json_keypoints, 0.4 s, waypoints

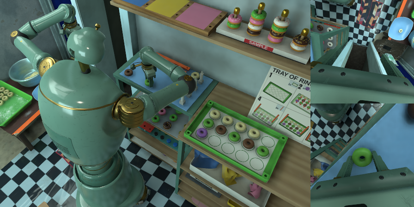R 477 -53 33, 0 0 -100, 56 83 0, 53. L 407 420 168, 0 0 -100, 1 100 0, 110. Base. Camera -355 -700 1105, 51 38 -77, 56 -83 -3
{"right": {"points": [476.7, -53.1, 152.8, 456.6, -83.0, 32.7, 497.1, -22.4, 33.0]}, "left": {"points": [407.0, 420.8, 288.5, 407.4, 485.5, 168.3, 406.5, 355.5, 168.7]}, "base": [0.0, 0.0, 0.000]}

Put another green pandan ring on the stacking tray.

{"right": {"points": [471.4, -67.4, 201.0, 453.0, -94.8, 80.8, 490.2, -39.2, 81.1]}, "left": {"points": [406.7, 420.8, 288.7, 407.2, 485.5, 168.5, 406.3, 355.5, 168.8]}}
